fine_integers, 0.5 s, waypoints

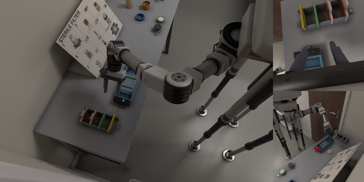R 715 265 895, -2 61 -79, 100 1 -1, 55. Base. Camera 424 632 1778, 18 -41 -89, -95 -32 -4
71533,26500,89519,-18281,-18455,-6129,5517,0,0,0

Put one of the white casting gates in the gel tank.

76569,38812,88899,-18135,-18248,-6444,3137,-5,5,0
